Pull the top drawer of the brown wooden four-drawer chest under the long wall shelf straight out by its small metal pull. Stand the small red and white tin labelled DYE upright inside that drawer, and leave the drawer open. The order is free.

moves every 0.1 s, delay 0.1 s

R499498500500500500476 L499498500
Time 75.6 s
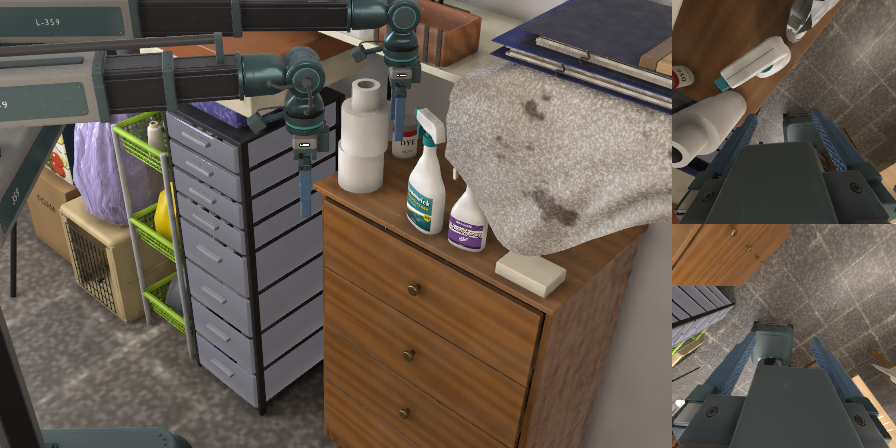C536 R489700542500600500502500400080e464637538 L534700608500600499502499400080e508637608

R502498501500499499500 L489498502
R507498503500497497500 L473498505500499500500
R511498506500495496500 L457498510500498500500
R513498507500494496500 L449498514500497500500
R515498508500494495500 L446498516500497500500
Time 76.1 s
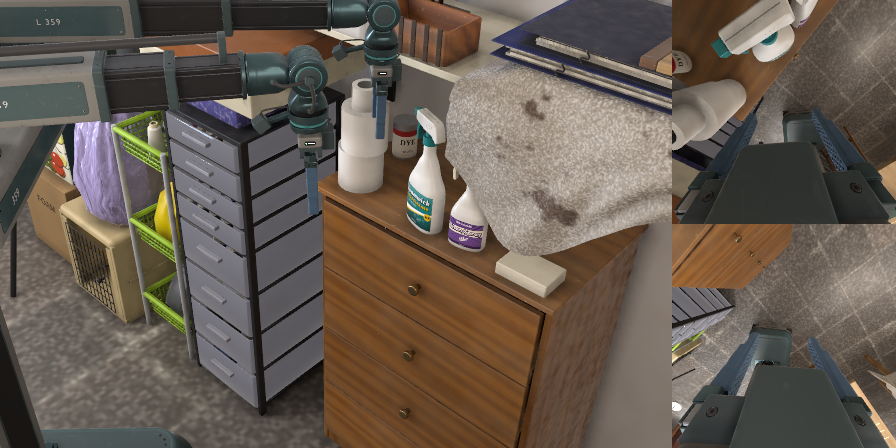C536 R492700543503600500507500400064e465637539 L522700611500600499504499400080e499637609

R516498508501494495500 L445498518500496500500
R517497509501493495500 L445498518500496500500
R518497510500493494500 L444498519500496500500
R519497511500492494500 L444498520500495500500
R519497512501492494500 L445499520500494500500
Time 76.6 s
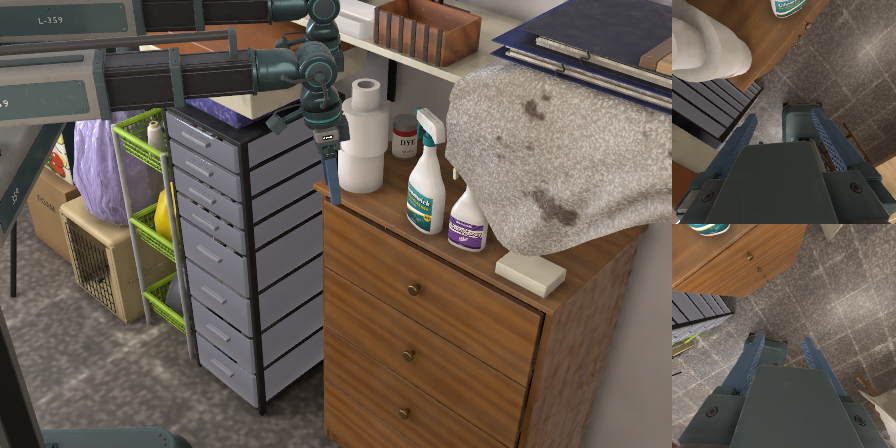C536 R503699549513599502521499402056e470637543 L491700621501600499512499401080e465637618

R519497512501493494500 L446499521500494500500
R518496513501493494500 L446499521501494501500
R518496513501492494500 L445498522501493501500
R517495514502492494500 L446498523500492500500
R517495514502493494500 L447498526500491500500
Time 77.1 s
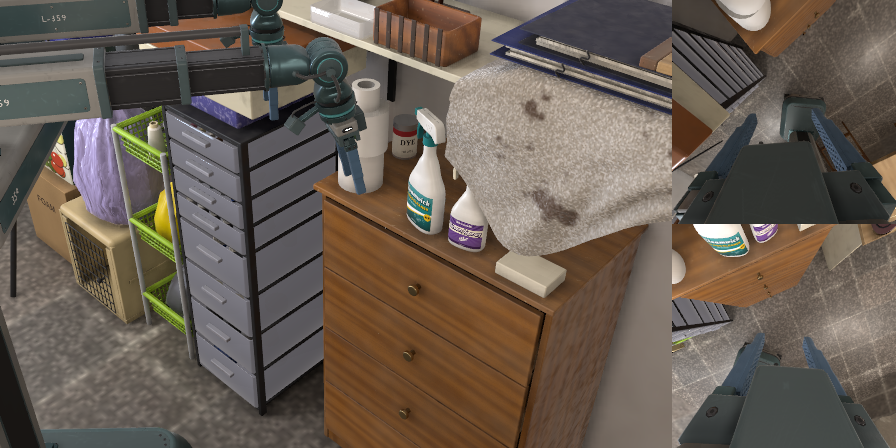C536 R512698555522597506533498406056e473637546 L466700631501600499523499403080e443637624

R517495514501493494500 L449498529500490501500
R517495515501492494500 L454499533500488501500
R517495516502492494500 L459499539501486500500
R516494516502493494500 L464499544501485500500
R516494516502493494500 L468498548501484500500
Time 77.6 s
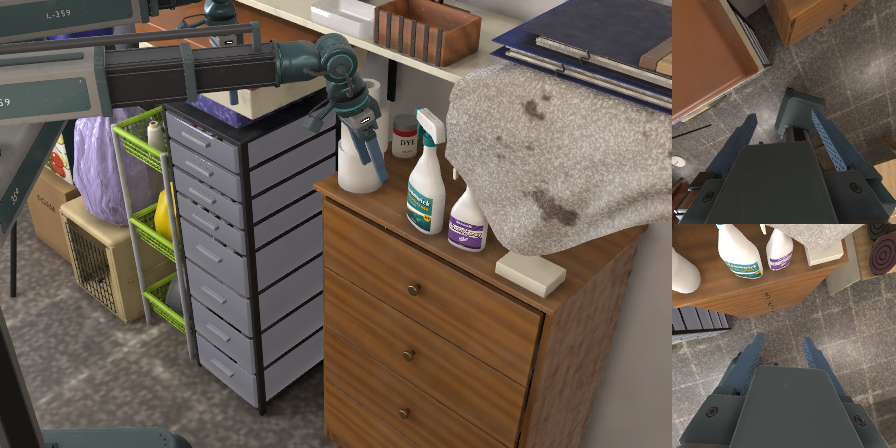C536 R522696564531594513546497411056e478637550 L440700651501600499545499411080e417637639

R516493517502492494500 L469498549500484501500
R515493517502492494500 L467499548500484501500
R514493517502493494500 L464499545501484500500
R514493517502493494500 L462499543501484500500
R514493517502493494500 L459499541501484501500
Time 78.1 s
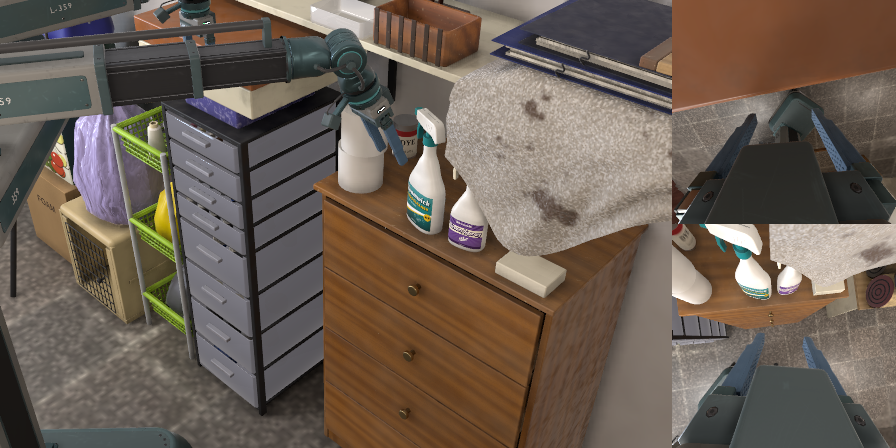C536 R530693574538590521557494418056e482637554 L423700675501600499569498428080e403637658

R514493518502492494500 L457499539501484501500
R512493518503492495500 L455499536501484501500
R511492517503493495500 L453499533501484500500
R510492516503494495500 L451499532501484500500
R509493515502494495500 L450499531502484500500
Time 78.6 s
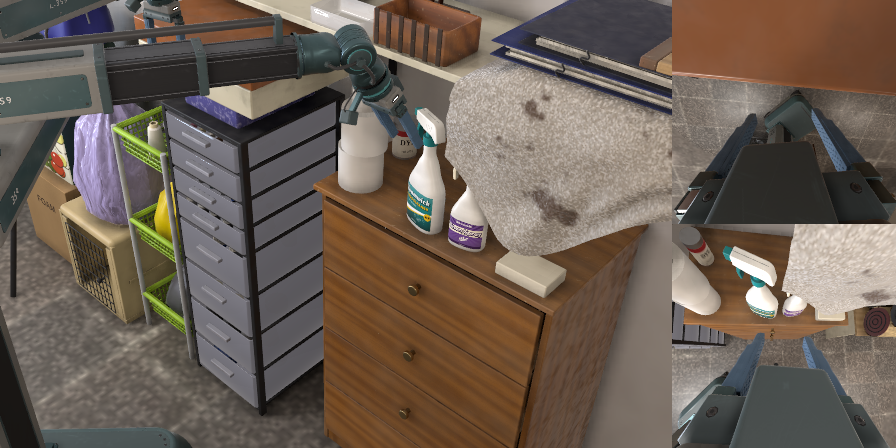C536 R537690583543585530567492426056e486637558 L399700694502600499587498450080e385637671

R508493514502494496500 L453498534505484499500
R508494513502495496500 L457498539509485497500
R505495509502497497500 L460496543513486496500
L462494545515487496500
L461492544516488497500
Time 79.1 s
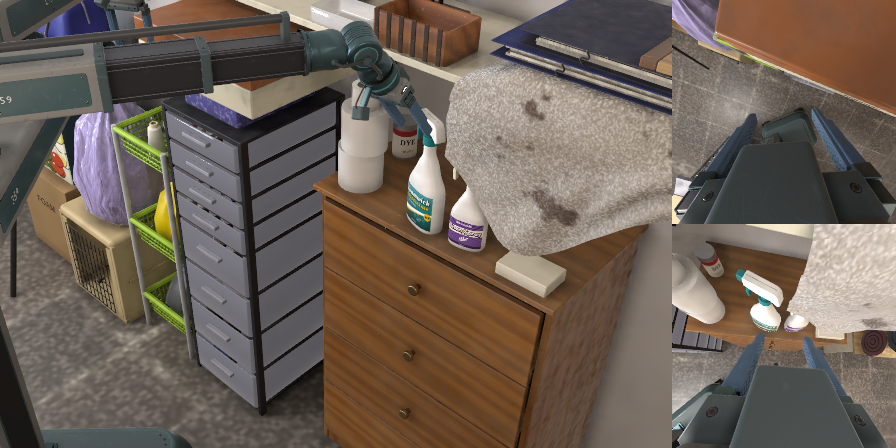C536 R540688589545582535571490431056e489637560 L377699714506599516597498475080e367637679

L458490542516488497500
L455489537515488498500
L452489532513488499500
L453491523510489500500
L455493514507490500500
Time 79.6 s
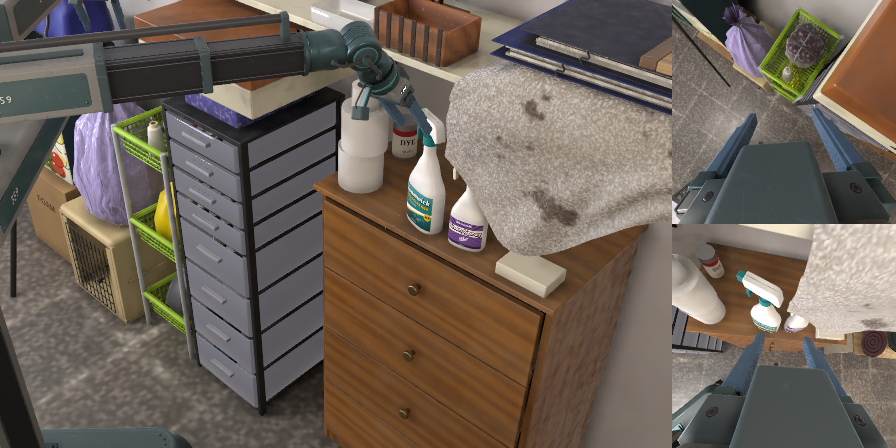C536 R540688589545582535571490431056e488637560 L353695732503592539600499495080e350637682

L468495506504493501500
L485497501
R500499499
hold
hold
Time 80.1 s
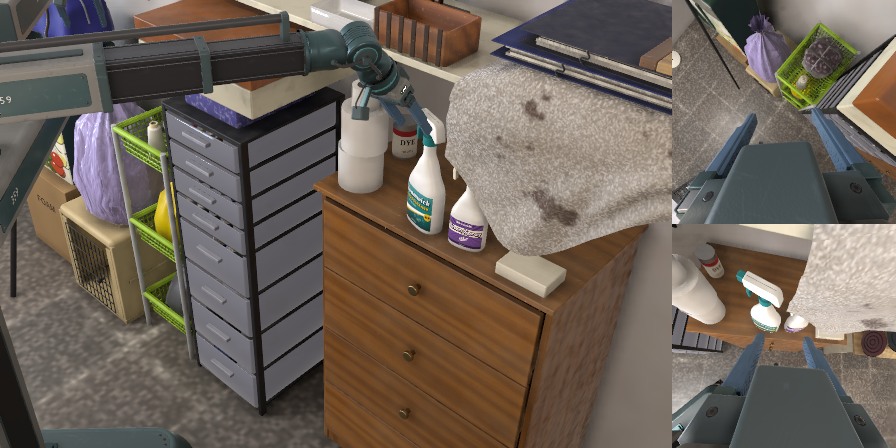C536 R541688589545582535571490431056e489637560 L345694734500591542600500502080e346637681

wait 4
L499499499
R499501499 L499500499
R499504499e500505500 L499503499e499505499
R499508499e500509500 L499507498e499509499
R499511499e500512500 L499511499e499512499
R499514499e500516500 L499514499e499516500
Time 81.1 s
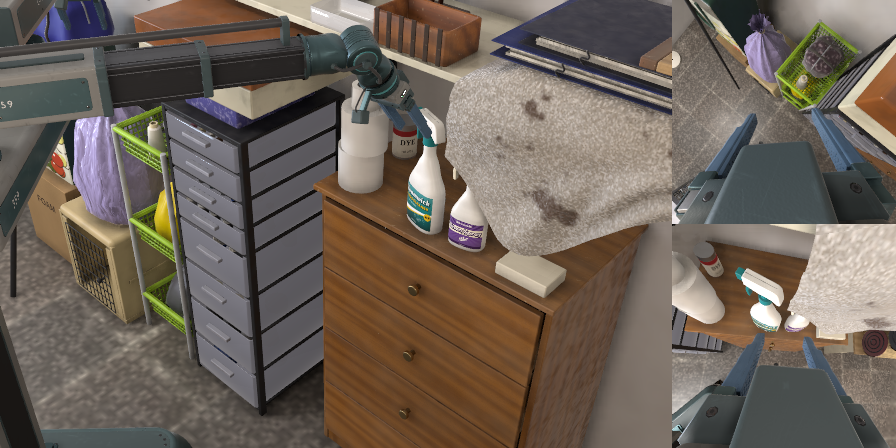C536 R540692589545582535571490431056e488640560 L345697734500591542600500501080e346640681

R500518499e500519500 L499517499e500519500
R500521499e501521500 L499520499e500521500
R499524499e502523501 L499524499e500523501
R499526499e502523501 L500526499e500523503
R499528499e503523502 L500528499e500523503
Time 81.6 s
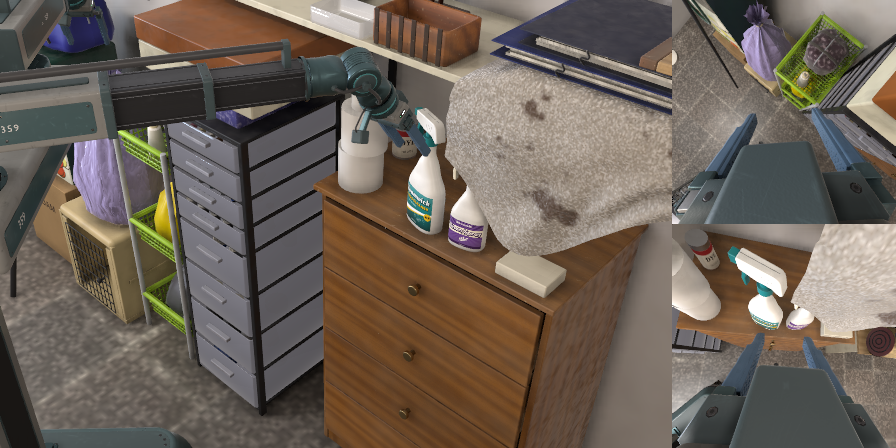C536 R540703589545582535571490431056e489651560 L345708734500591542600500501080e346651682

R499527499e503523501 L499527499e500523502
R499526499e501523501 L499527499e499523501
R499526498e501523500 L499527498e500523500
R499526498e501523500 L499526499e500523500
R500525499e501523500 L499525499e500523500
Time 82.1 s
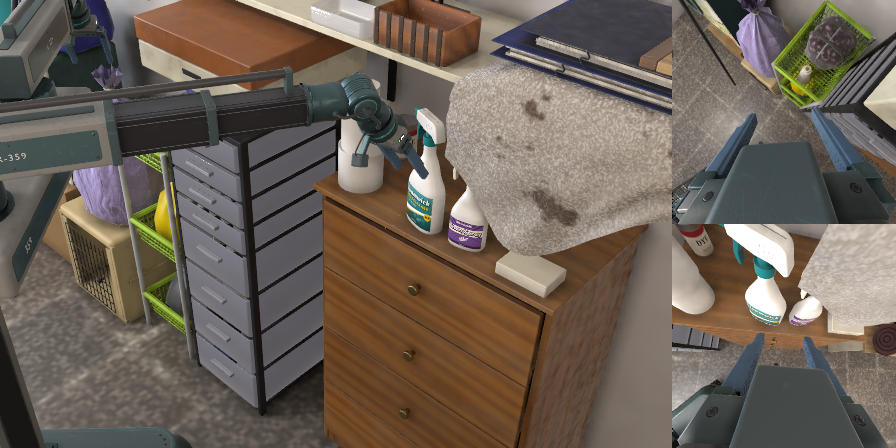C536 R540715589544583534571490431056e489661560 L345720734500591541600500501080e346661682

R500527499e502523501 L499527499e500523501
R499527499e502523501 L500527499e500523501
R499527499e501523501 L500527499e500523501
R499526499e501523501 L499527499e500523500
R499525499e500523500 L499526499e499523499
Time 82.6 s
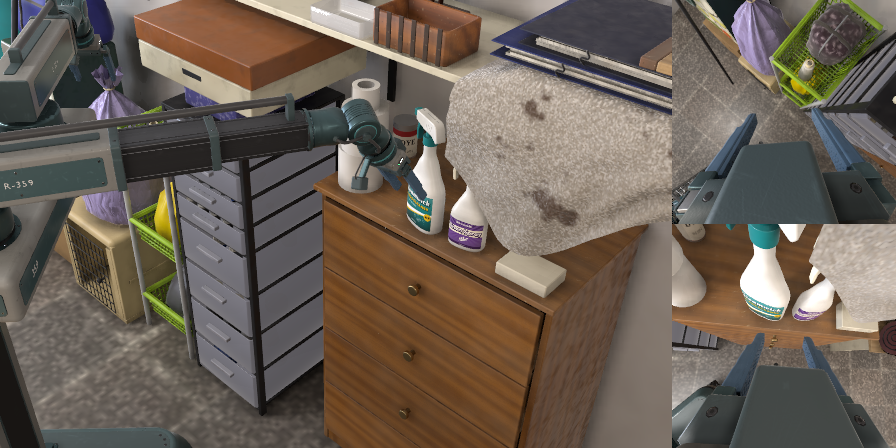C536 R540727589544583534571491431056e489674561 L345732734500591541600500501080e346674682

R499525499e500523500 L499526499e500523500
R499526499e501523500 L500527499e500523500
R500527499e502523501 L500527499e500523501
R500527499e502523501 L499527499e500523501
R499525499e500523500 L499526499e499523499
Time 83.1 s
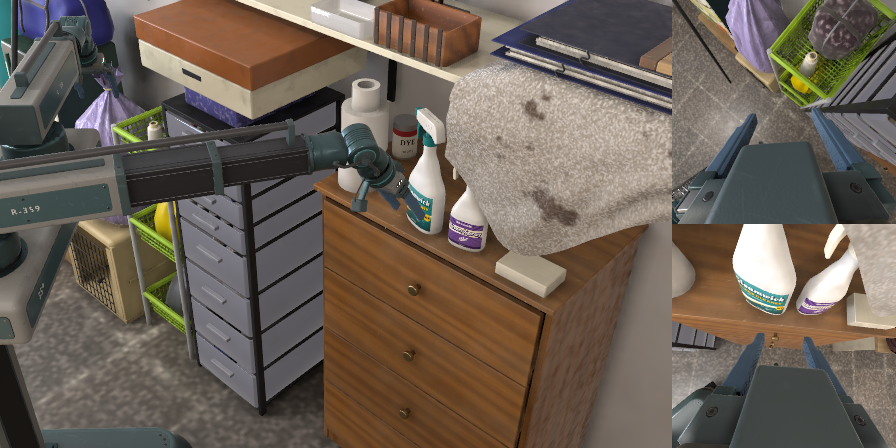C536 R541741589544583534571491431056e489689561 L345746734500591541600500501080e346689682

R499525499e500523500 L499526499e500523500
R499526499e501523500 L499526499e500523500
R500526499e501523500 L500526499e500523500
R499526499e501523500 L500526499e500523500
R499525499e501523500 L499526499e500523500
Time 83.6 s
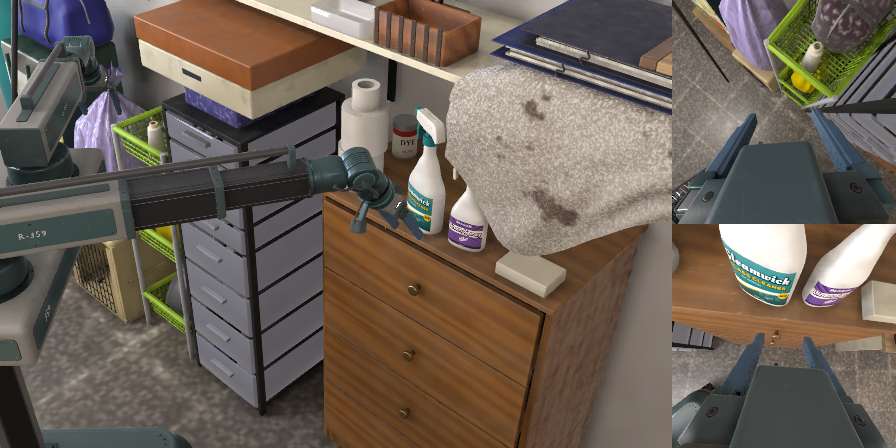C536 R540753589544583534571490431056e489701560 L345758734500591541600500501080e346701682

R499526499e501523501 L499527499e499523501
R500526499e501523500 L499526499e500523501
R500526499e502523501 L500527499e500523501
R499526499e501523500 L500527499e500523501
R499526499e500523500 L499526499e500523500
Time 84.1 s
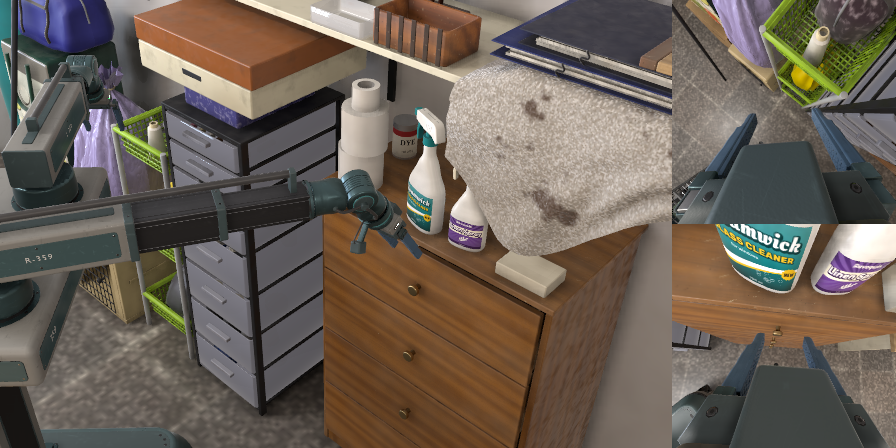C536 R540766589544583534571490431056e489714560 L345771733500591541600500501080e346714682

R499526499e501523501 L499526499e499523500
R500526499e501523501 L499526499e500523500
R500526499e501523500 L500527500e500523501
R499526499e501523500 L500527500e500523501
R499525499e500523500 L500525499e500523500
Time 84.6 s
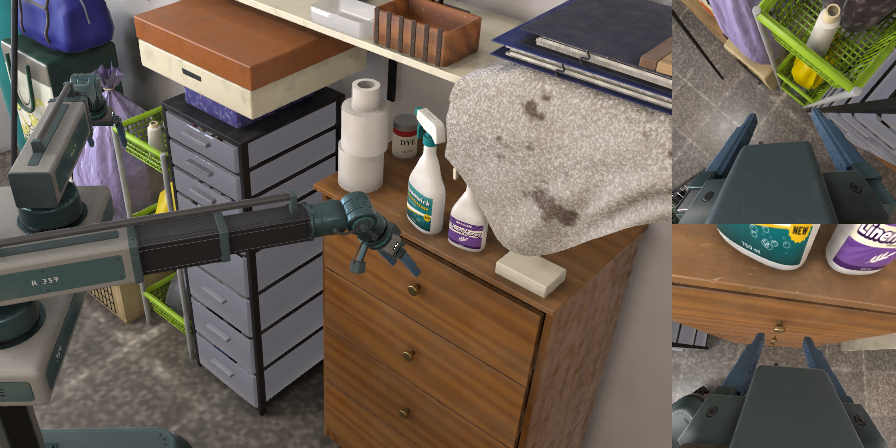C536 R540778589544583534571490431056e489726560 L345784734500591541600500501080e346726683

R499522499e499523499 L499523499e500523497
R500519499e498522498 L499519499e499522496
R500514499e499517499 L499514499e499517497
R500509500e500511500 L500509499e500511499
R499505500e500506500 L500505500e500506500
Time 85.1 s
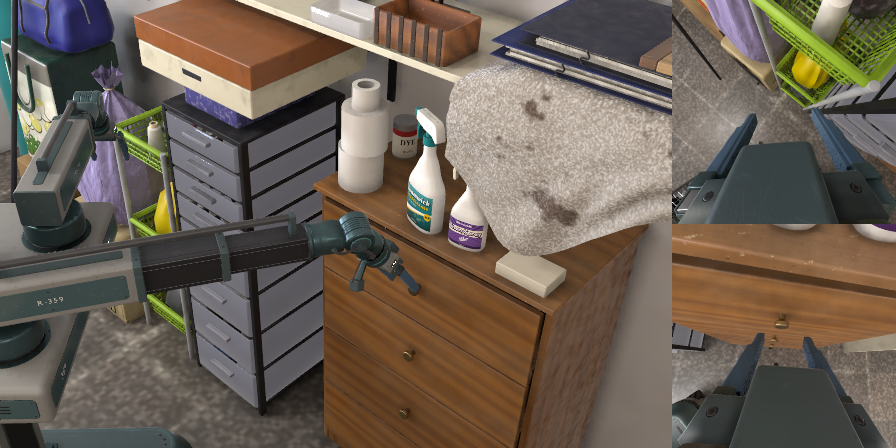C536 R541787589545582535571490431056e489735560 L345793733500591542600500501080e346735681

hold
L499499499
hold
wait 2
R500501499 L500500499
R500506499e500508500 L500506499e500508500
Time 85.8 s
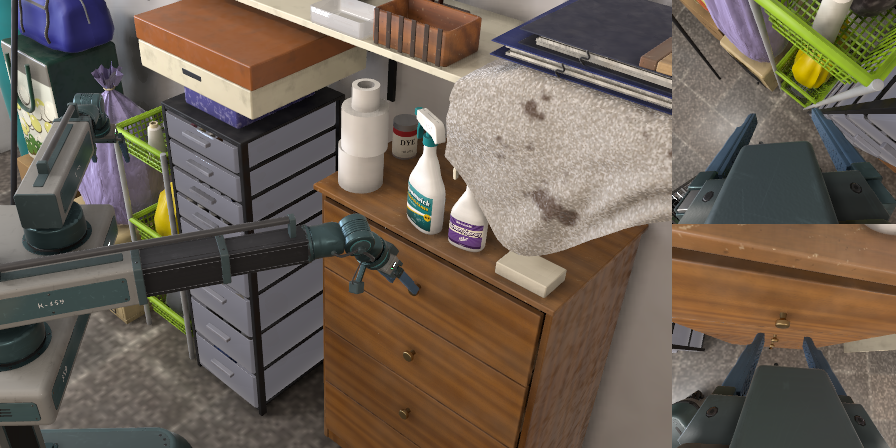C536 R540788589545582535571490431056e488737560 L345794733500591542600500501080e346737681

R499515499e500516500 L499514500e500516500
R499522499e501521500 L499522500e499521501
R499525499e501524501 L499524499e500524501
R500523499e501523500 L500522499e500523499
R500516499e500518500 L500516499e500518499
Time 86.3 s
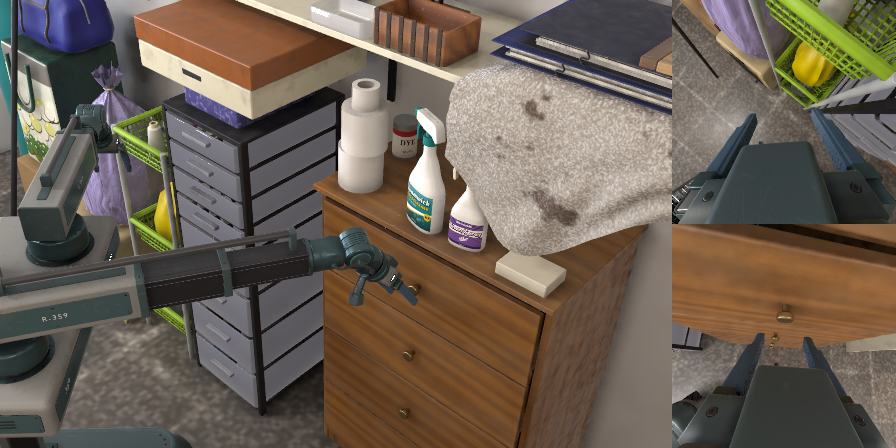C536 R540799589545582535571490431056e489747560 L345804733500591542600500501080e346747681

R500507499e500509500 L500507499e500509500
hold
hold
hold
hold
R505499506
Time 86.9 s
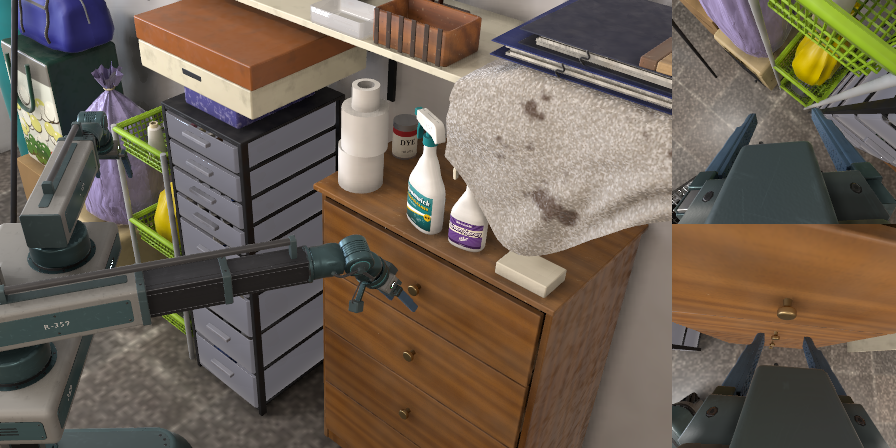C536 R541801589545582535571490431056e489750560 L345806733500591542600500501080e346750681

R510499511
R514499514
R513499514
R512498513
R510498510
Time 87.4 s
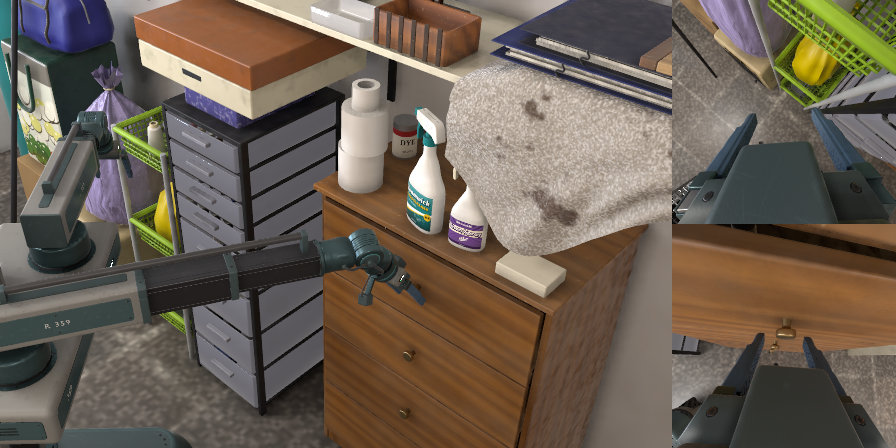C536 R546801595545582535571490431056e494750565 L345806733500591542600500501080e346750681

R506498505
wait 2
R499499499500500500460
R499499499500500500460
R499499499500500500460
hold
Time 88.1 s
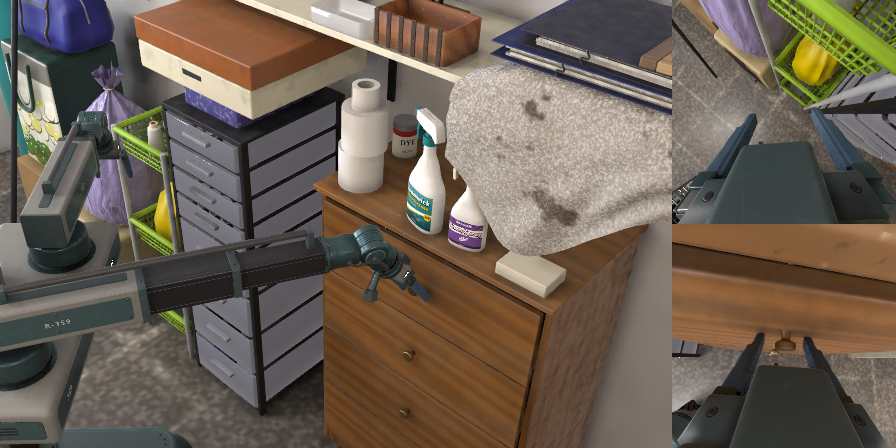C536 R548801597545582535571490431056e497750567 L345806733500591542600500501080e346750681

R500498500500500500460
R500498500500500500465
hold
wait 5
R492498494
R485498487
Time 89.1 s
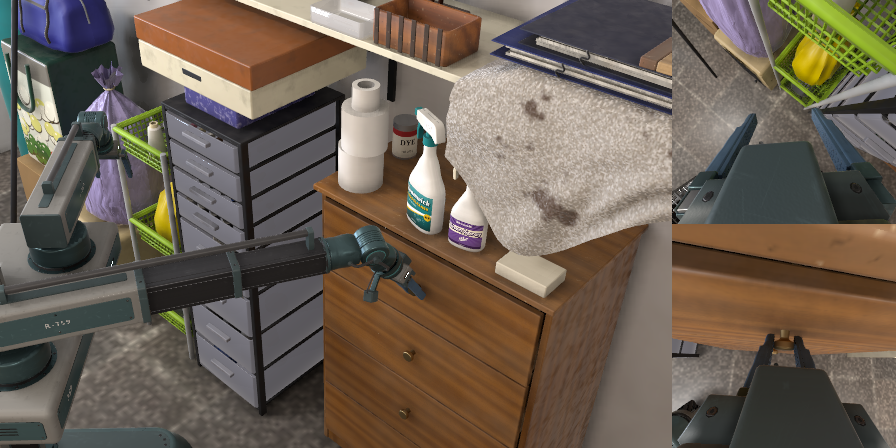C536 R549801597546582535571490430027e496750567 L345806733500591542600500501080e346750681

R476498478
R472498474
R468498470
R466498468
R465498467
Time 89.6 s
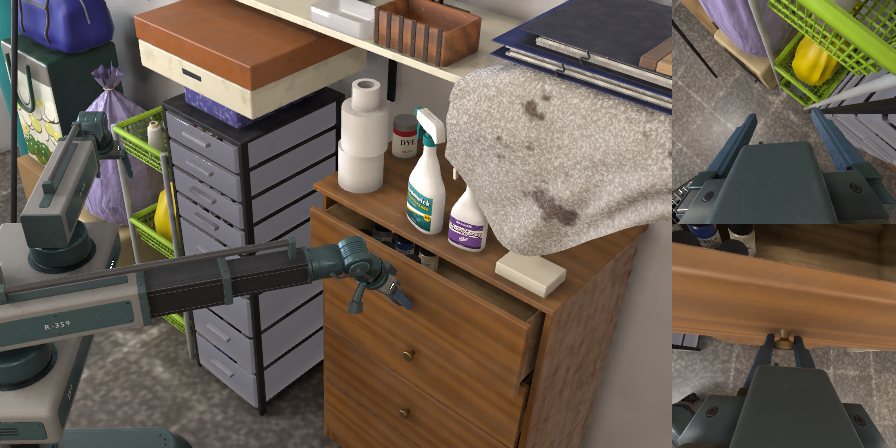C536 R539801587546582535571490431027e486750558 L345806733500591542600500501080e346750681

R465498467
R465498467
R465498467
R465498468500500500500
R465498468
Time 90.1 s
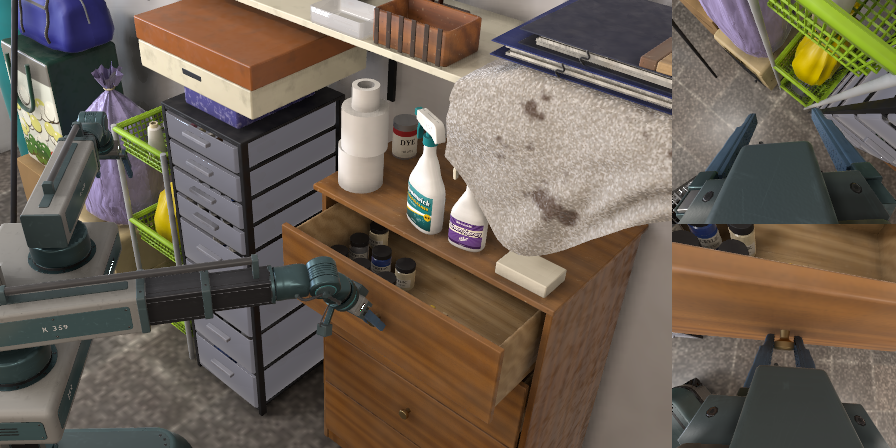C536 R523801570546582535571490431027e470750543 L345806733500591542600500501080e346750681

R466498468
R468498470
R472498475
R478498480500500500522
R486498489
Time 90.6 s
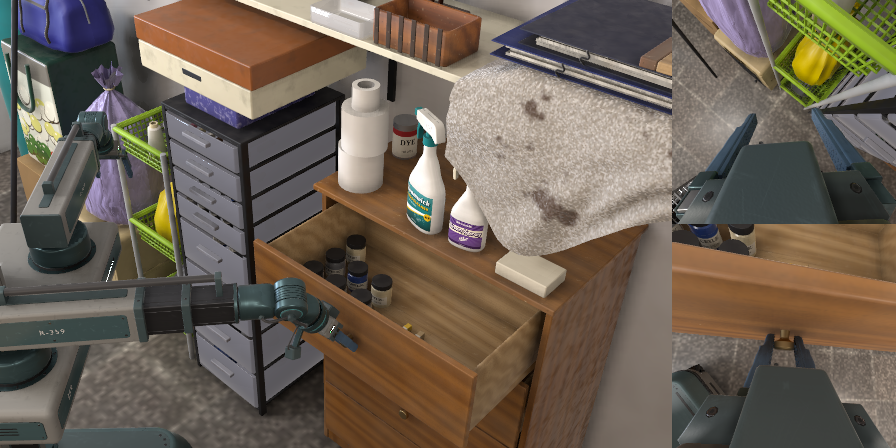C536 R508801554545582535572490431027e455750530 L345806733500591542600500501080e346750681

R493498496
L499499500
hold
hold
hold
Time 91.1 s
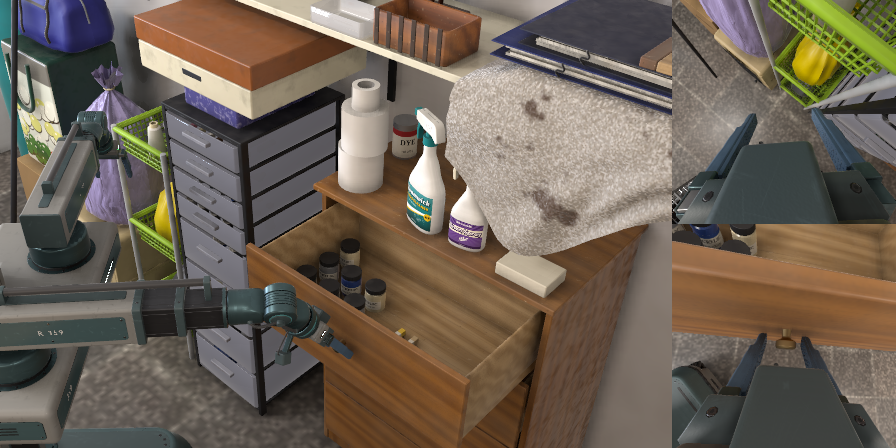C536 R504801551545582535572490431049e451749527 L345806733500591542600500501080e346749681

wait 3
R500499499
hold
hold
R499499499
hold
hold
R500496499e500497500 L500495500e500497500
R500490499e500491500 L500489500e500491500
R500482500e500483500 L499482499e499483500
R500476500e499479500 L499476499e499479498
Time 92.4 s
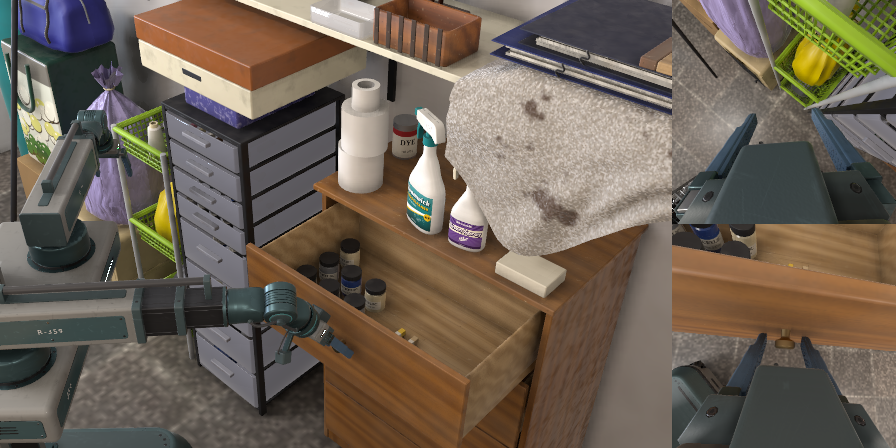C536 R504798551545582535572490431049e451746527 L345804734500591542600500501080e346746681

R500471500e497477499 L500471499e500477496
R499470499e496477498 L500469500e500477496
R499471499e497477498 L500470500e500477497
R500471499e498477499 L499470499e499477498
R500472500e499477500 L500471499e500477499
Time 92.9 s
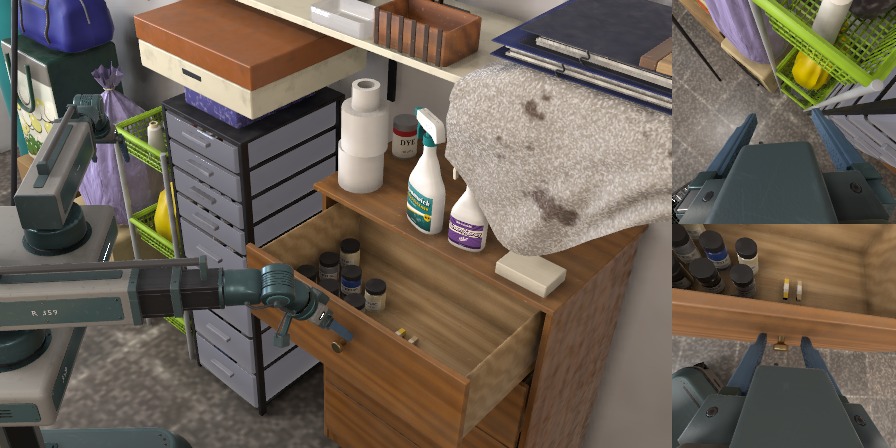C536 R504785551547581536571490431049e451733527 L345791734500590544600500501080e346733680

R499472500e499477500 L500471499e500477499
R499472499e499477500 L500471500e500477500
R500473499e500477500 L499472500e499477499
R500472499e499477500 L499471499e499477499
R500472500e499477500 L500471499e500477499
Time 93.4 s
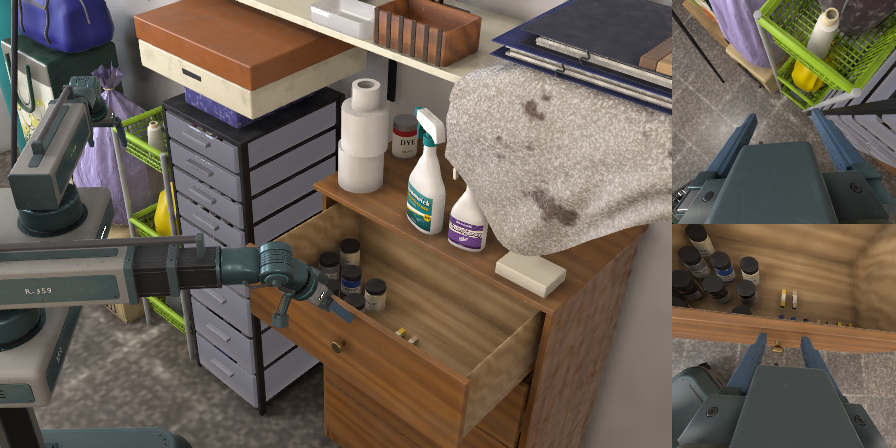C536 R504773551546581536571490431049e451721527 L345779734500590544600500501080e346721680

R499474499e500477501 L500473499e500477500
R500479499e503478502 L500478500e500478504
R500487500e502486502 L499486500e499486503
hold
L500499499
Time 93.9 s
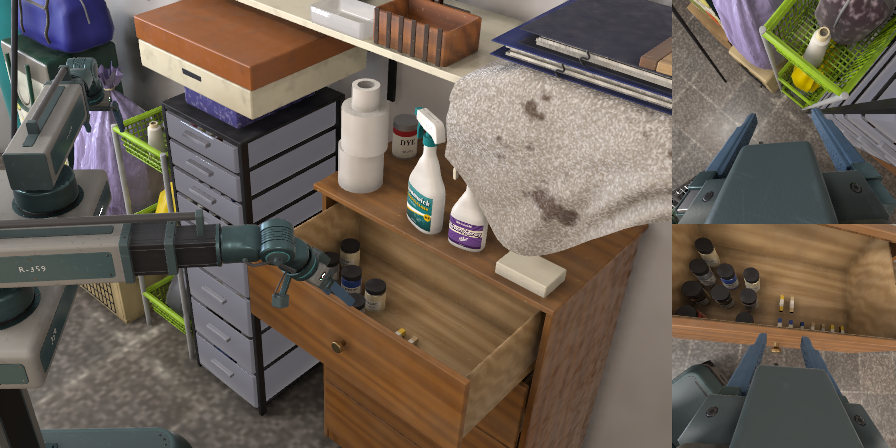C536 R504763551545582535572490431049e452712527 L345769734500591542600500501080e346712681

hold
hold
hold
R495497515502500499531
R490495532504500499500
